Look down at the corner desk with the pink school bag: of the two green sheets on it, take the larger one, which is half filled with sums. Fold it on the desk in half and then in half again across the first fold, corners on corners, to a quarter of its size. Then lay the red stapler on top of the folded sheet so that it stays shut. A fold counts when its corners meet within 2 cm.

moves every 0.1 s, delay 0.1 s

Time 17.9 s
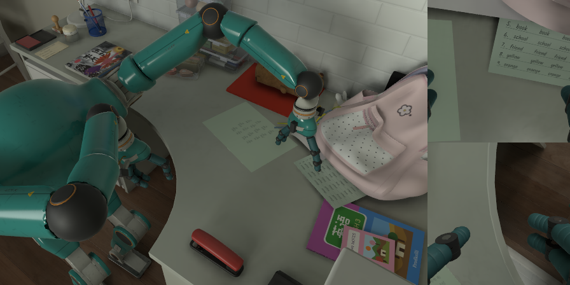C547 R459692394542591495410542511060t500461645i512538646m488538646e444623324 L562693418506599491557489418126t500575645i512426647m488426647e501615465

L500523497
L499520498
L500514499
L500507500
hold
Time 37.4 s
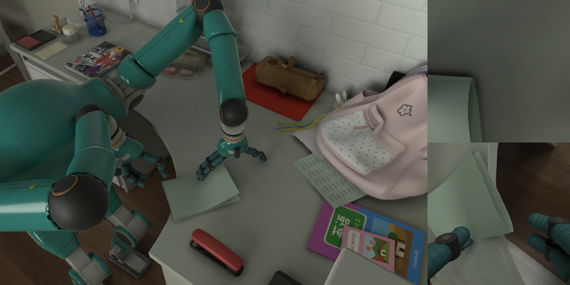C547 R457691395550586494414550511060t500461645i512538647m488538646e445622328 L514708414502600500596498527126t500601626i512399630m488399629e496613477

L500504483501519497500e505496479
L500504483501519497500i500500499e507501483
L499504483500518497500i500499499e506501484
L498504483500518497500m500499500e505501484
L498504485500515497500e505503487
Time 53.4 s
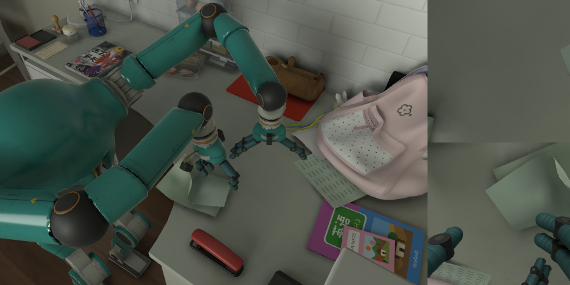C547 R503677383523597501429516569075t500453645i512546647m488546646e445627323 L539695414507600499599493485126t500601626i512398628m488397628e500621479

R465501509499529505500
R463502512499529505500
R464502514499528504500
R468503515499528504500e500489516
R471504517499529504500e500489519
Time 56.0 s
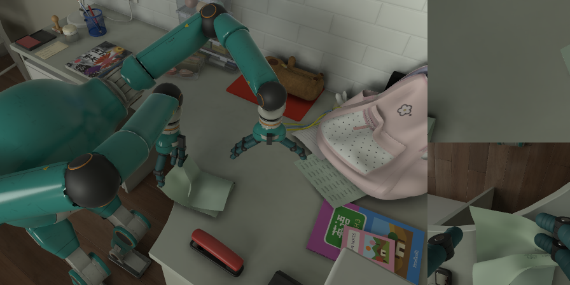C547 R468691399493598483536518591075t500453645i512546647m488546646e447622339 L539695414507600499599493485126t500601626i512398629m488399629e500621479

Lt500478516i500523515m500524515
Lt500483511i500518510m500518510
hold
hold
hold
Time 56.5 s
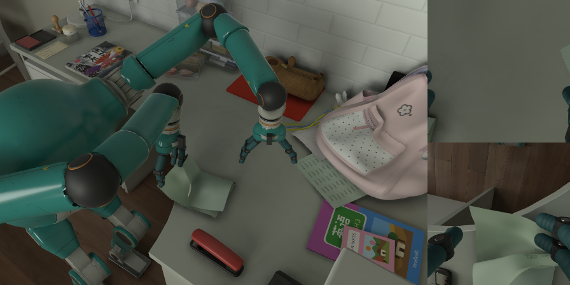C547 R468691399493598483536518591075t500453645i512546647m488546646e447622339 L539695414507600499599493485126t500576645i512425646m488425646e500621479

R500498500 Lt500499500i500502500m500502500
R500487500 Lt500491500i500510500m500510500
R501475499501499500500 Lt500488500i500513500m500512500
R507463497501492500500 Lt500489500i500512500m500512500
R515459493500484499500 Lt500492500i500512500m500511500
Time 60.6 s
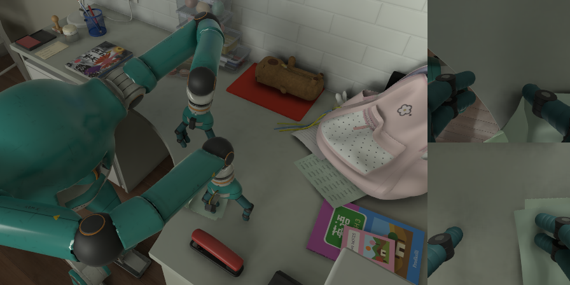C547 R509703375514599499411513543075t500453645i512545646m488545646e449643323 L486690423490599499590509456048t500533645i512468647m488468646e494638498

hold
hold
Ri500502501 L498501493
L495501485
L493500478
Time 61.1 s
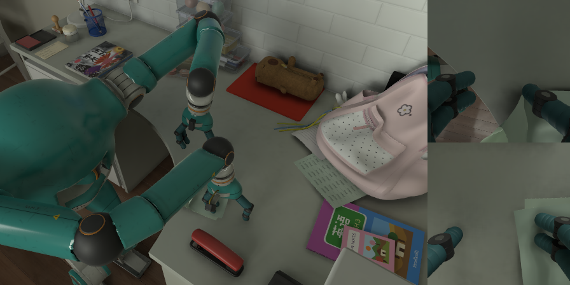C547 R509703375514599499411513543075t500453645i512545646m488545646e449643323 L485691421490599499589509456048t500533645i512468647m488468646e494636497

L491500475
L492500479
Ri500503502 L495500485t500496500i500504500m500504500
L500500491t500495500i500505500m500505500
L503499496i500505500
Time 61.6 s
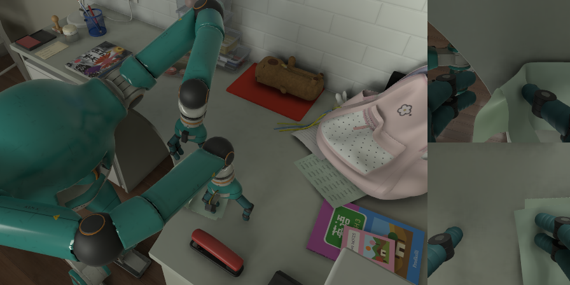C547 R509703375514599499411513543075t500453645i512545647m488545646e449643323 L482690411490599499590509456045t500532645i512469647m488469647e496620485

L504499498t500495500i500505500m500505500
Ri500503501 L505499499t500495500i500505500m500505500
L505500499t500495500i500505500m500505500
L505500498t500495500i500505500m500505500
L505499498t500495500i500505500m500505500
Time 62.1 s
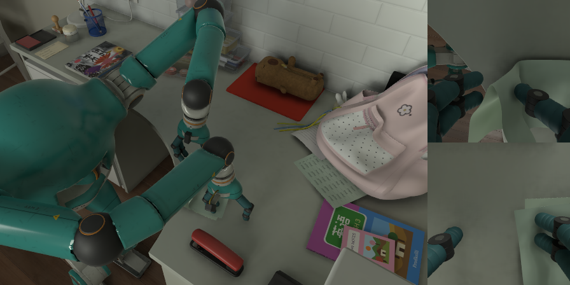C547 R509703375514599499411513543075t500453645i512545647m488545646e449643323 L484690410490599499589509456031t500524645i512477647m488477646e496620484

L504499498t500495500i500505500m500505500e502502498
Ri500503500 L504499498t500495500i500505500m500505500
L505499498t500495500i500505500m500505500
Ri500504500 L505499498t500495500i500505500m500505500
L504500499t500495500i500505500m500505500
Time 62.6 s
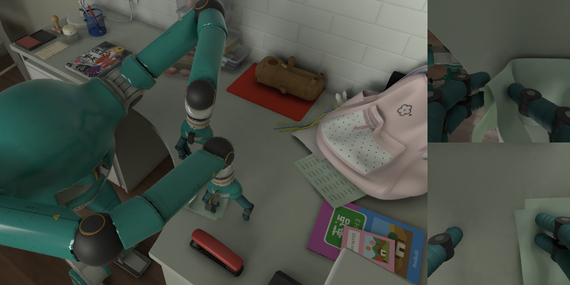C547 R509703375514599499411513543075t500453645i512545646m488546646e449643323 L486689408490599499589509456016t500517645i512484647m488484647e497620483

L504500499t500495500i500505500m500505500
L505499498t500495500i500506500m500505500
L505499498t500495500i500506500m500505500
L505499498t500495500i500506500m500505500
Ri500504501 L504499498t500495500i500506500m500505500
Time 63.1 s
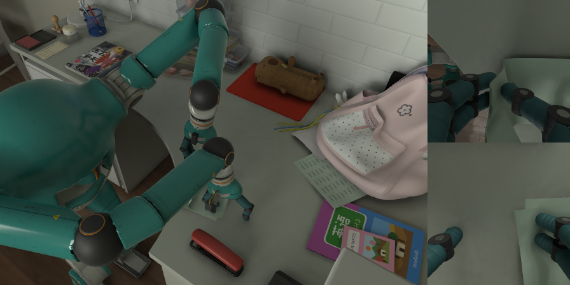C547 R509703375514599499411513543075t500453645i512545646m488546646e449643323 L488689408490599499589509456003t500510646i512491647m488490647e497619482

Ri500504502 L504500499t500494500i500507500m500506500
L503500499t500493499i500507499m500506499
Rm500500501 Lt500499499i500507499m500507500
Lt500492497i500508497m500505498
Lt500482491i500515493m500513494
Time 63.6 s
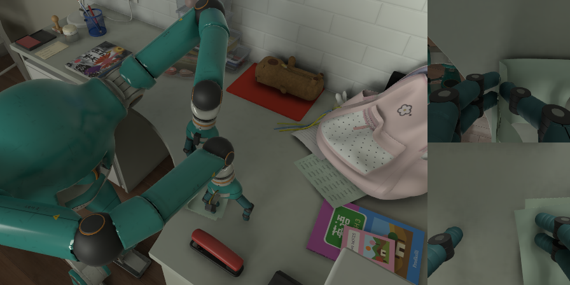C547 R509703375514599499411513543075t500453645i512545647m488546647e449643323 L489688407490599499590509456000t500510647i512494649m488495648e497619481

Lt500472485i500521489m500518490
Lt500471482i500523487m500520488
Lt500472483
Ri500504501
hold
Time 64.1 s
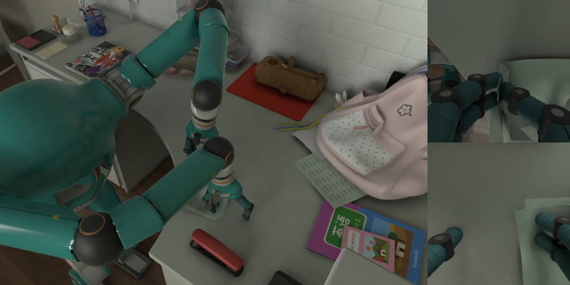C547 R509703375514599499411513543075t500453645i512545647m488546647e449643323 L489688407490599499590509456000t500507646i512496647m488496647e497619481

Li500521488
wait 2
L505501498501500501500
L511501496501500502500
Ri500504500 L516502493502500503500
L519504492502500504500
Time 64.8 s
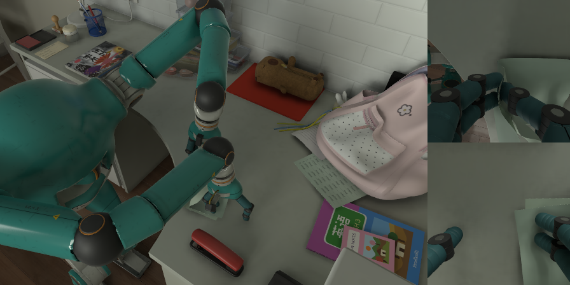C547 R509703375514599499411513543075t500453645i512545647m488546647e449643323 L491688407489599500589510456000t500507646i512497647m488496647e497618480

L519505491502500504500
R500506500 L519506491501500503500
Ri500504501m500500499 L518509492
L517512493
L515514493500500498500
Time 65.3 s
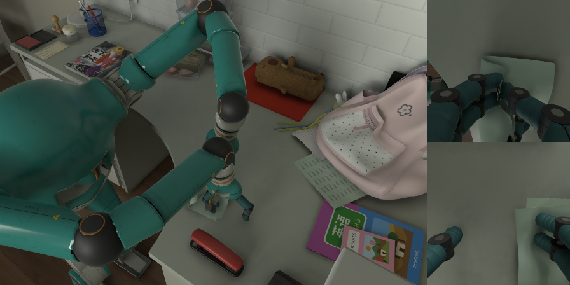C547 R509703375514599499411513543075t500453645i512545646m488545647e449643323 L500691402482598503588517456000t500507646i512497647m488496647e499615471

L514515492499500496500
Ri500505501 L512516493498500494500m500520489
L511517495497499493500
Rm500502500 L508515497497499493500
L505511498498499493500
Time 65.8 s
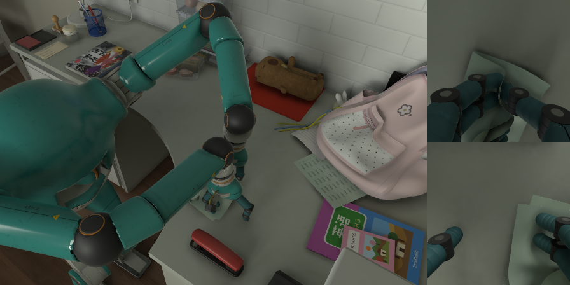C547 R509703375514599499411513543074t500453645i512546646m488544646e449643323 L508699398489599501589510456000t500507646i512497647m488495647e501615466

Rm500503500 L503508500
Rm500504500
Ri500504502m500505500
Ri500503502
Rm500505500
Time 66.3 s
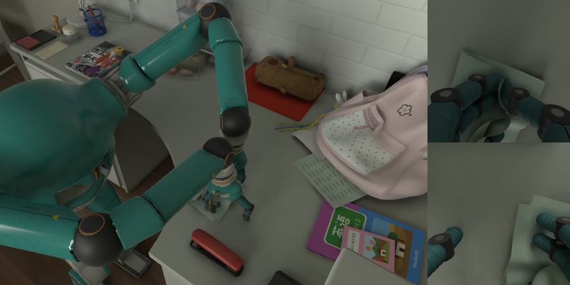C547 R510703375514599499411513544074t500453645i512546646m488543647e449643323 L509702398495600499590504456000t500507646i512497647m488494646e500615466

Rm500505500
hold
hold
hold
L506503498499506498500
L510503496499513497500
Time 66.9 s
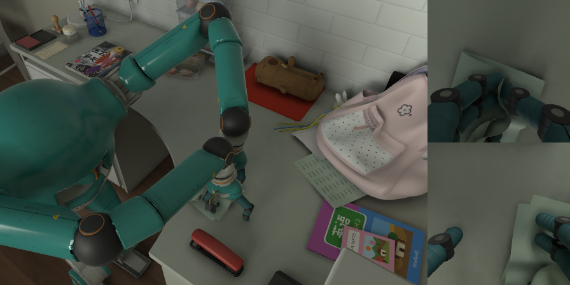C547 R509703375514599499411513543075t500453645i512546647m488546647e449643323 L509702397495600499589504455000t500507646i512497647m488494646e501615466

L510504495499516497500e503504496
L509505496500515497500
Ri500504500m500501499 L507507497500513496500
L506510497499510495500
L504511499499505496500
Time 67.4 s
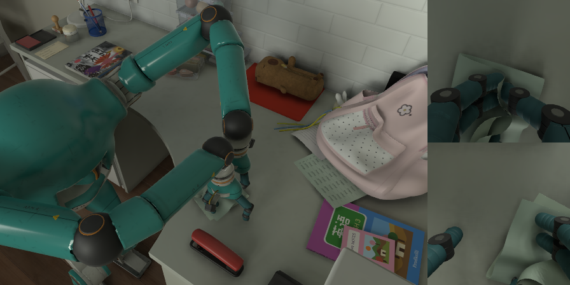C547 R509703375514599499411513543076t500453645i512545647m488547647e449643323 L513702395501600498574498433000t500508646i512498646m488495646e501616464

Rm500501500 L503512500499502497500
L502511501499500498500
Rm500501500 Li500519490
hold
hold
R501506500 L503508499498500497500t500478487i500512494m500514494
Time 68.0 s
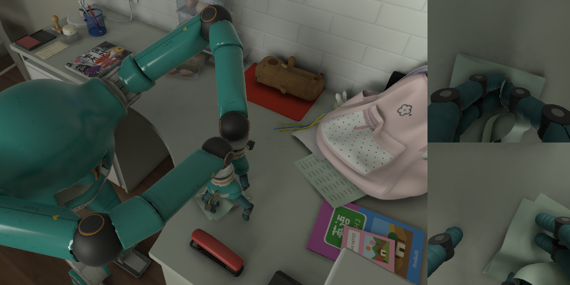C547 R509703375514599499411513543075t500453645i512545646m488546646e449643323 L514704394504600496572494431000t500508647i512498646m488495646e501616464

L504507497495500494500t500507500i500484503m500486503
Ri500504501 L504506497493499492500t500544502i500453504m500461505
R501505500 L504504497493499492500t500550500i500444502m500444501
R504498499 L502505499496499496500t500544499i500446500m500442499
R506489497 L500509501t500527495i500451495m500445494
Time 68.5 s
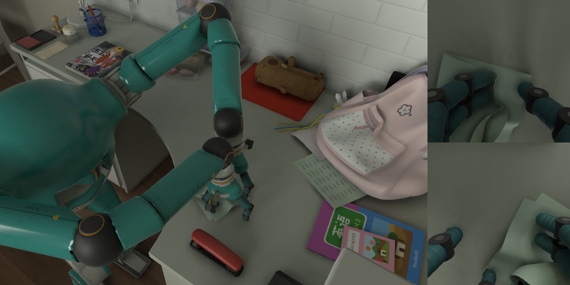C547 R509703375514599499411513543075t500453645i512546646m488546646e449643323 L516703392513598487571482432028t500529650i512484648m488483647e500616468

R505476496 L501512503t500512497i500453490m500450490
R502467495t500498500m500502500 L501514503i500459488m500457487
R499465494500503500500i500499499m500501500 L501513503i500470489m500468488
R496469493500506500500t500498500e494481495 L502511502i500493498m500481493
R493474493501511500500e494482494 L503508500t500499500i500511506m500494499
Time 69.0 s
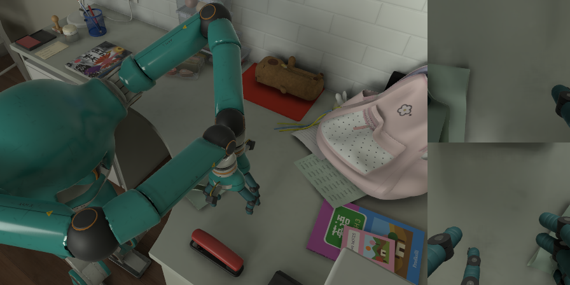C547 R511690372515599498412514545079t500452645i512549647m488548646e448637322 L517702391513598487571482432126t500565646i512416638m488419639e501616467

R491478494501515500500e494485494 L502506500499500498500i500519509m500504504
R490482494500517500500e493485494 L503505500i500524510m500511506
R488483494500518500500e494487494 L504505499i500528510m500515507
R486485495501518500500e494489493 L505506498498500497500i500530510m500518508
R486487497501518500500 L505507497t500499500i500531509m500520508
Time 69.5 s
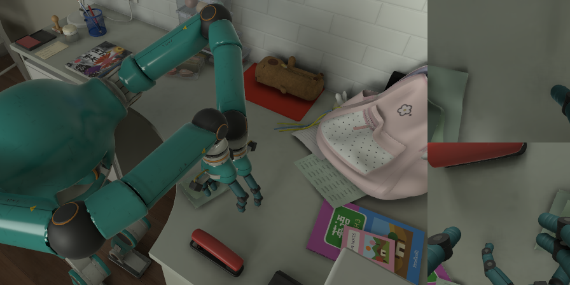C547 R505678369515599495427514567079t500451645i512548646m488548646e444629319 L517702390512599488572484432126t500564646i512419640m488416639e501615465

R487490498501518500500 L505507498i500531508m500521507
R487492500501517500500 L506508499497500497500i500530506m500521506
R488494502501517500500 L506509498i500527505m500519505
R489497505500518500500 L506509498i500523504m500516504
R489500509500518500500 L506509498498499497500t500501500i500519503m500514503
